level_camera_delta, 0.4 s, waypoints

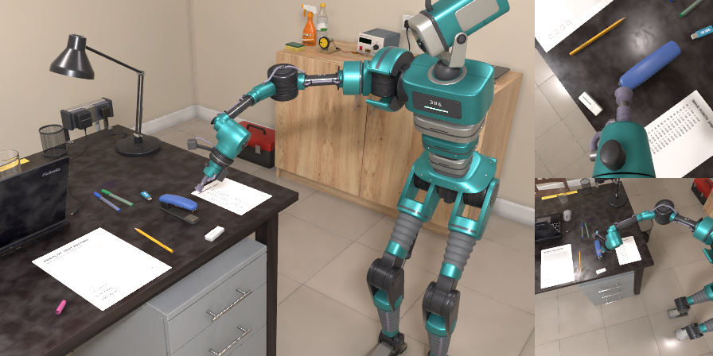R -190 745 1365, -58 80 -18, -42 -11 90, 40. Camera 1108, 0 46 89, 100 0 0

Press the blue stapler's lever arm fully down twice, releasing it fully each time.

R462509509498500500500
